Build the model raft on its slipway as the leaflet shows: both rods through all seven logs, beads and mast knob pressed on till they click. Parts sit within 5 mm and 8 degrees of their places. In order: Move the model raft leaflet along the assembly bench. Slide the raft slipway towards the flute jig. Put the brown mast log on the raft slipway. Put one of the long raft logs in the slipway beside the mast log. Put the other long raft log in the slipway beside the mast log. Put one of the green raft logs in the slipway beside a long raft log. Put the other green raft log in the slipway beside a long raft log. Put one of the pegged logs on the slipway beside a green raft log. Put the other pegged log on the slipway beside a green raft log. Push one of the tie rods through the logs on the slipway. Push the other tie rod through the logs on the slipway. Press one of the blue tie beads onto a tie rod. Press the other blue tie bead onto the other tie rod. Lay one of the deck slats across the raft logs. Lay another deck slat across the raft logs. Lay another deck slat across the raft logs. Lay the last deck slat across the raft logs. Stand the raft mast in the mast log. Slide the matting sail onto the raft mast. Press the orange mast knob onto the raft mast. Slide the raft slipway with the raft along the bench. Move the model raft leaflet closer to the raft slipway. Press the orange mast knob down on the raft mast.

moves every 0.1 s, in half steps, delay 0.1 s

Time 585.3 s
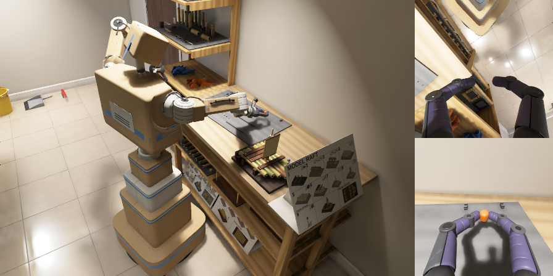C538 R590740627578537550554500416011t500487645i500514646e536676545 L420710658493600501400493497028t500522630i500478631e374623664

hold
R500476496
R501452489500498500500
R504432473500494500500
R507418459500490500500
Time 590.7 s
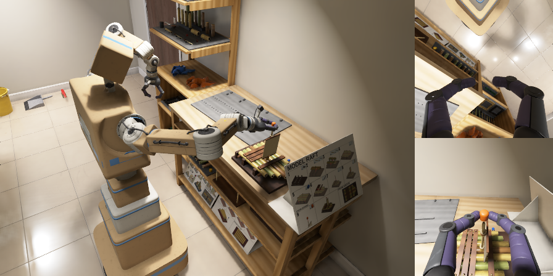C538 R575687516579536550553501415011t500487645i500514646e499648429 L420710617494600503403493522028t500522630i500478631e376623635

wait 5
R496498499
R496504499
R498508498
R498508500t500514494i500475488
R496506499
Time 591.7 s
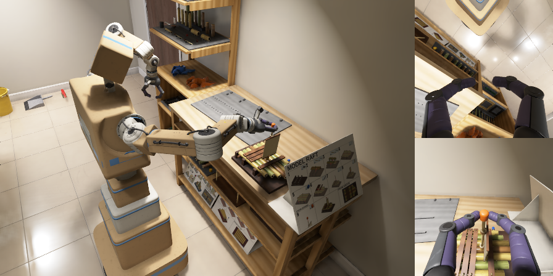C538 R575689516579536550553501415011t500487645i500514646e499648429 L420710617494600503403493522028t500522630i500478631e376623635

R496506499
R496506499
R498504500
R498504500
R498504500
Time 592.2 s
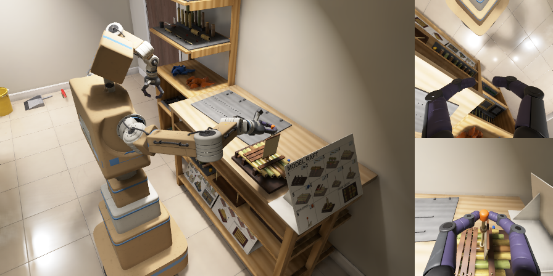C538 R574691516579536550553501415011t500486645i500514646e499649429 L420710617494600503403493522028t500522630i500478631e376623635

R496504499
R496504499
R496504499
R498504500
R498504502
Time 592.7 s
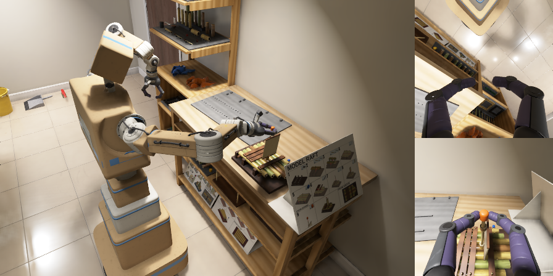C538 R574693516579535550553501415011t500486645i500514646e500650429 L420710617494600503403493522028t500522630i500478631e376623635

R496504501
R496504499
R498504500
R498496500
hold
